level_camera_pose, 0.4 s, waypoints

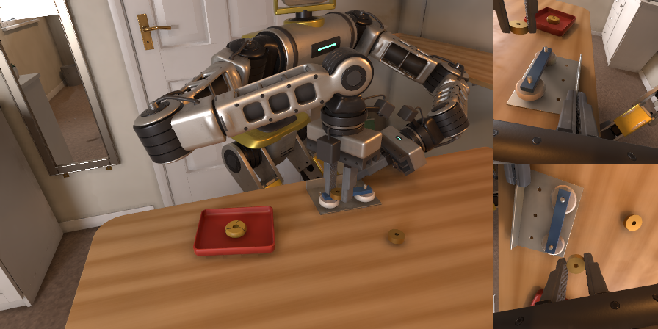R 133 343 470, 0 100 0, 63 0 -78, 24. L 202 387 586, -88 45 -14, -15 0 99, 3. Base. Camera 1189, -5 51 86, 100 9 0
R533586367500600500563500422024 L550597396412545486485500599003 B500500500

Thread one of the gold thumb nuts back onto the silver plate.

R532587375500600500562500422000 L550597396412546486484500599000
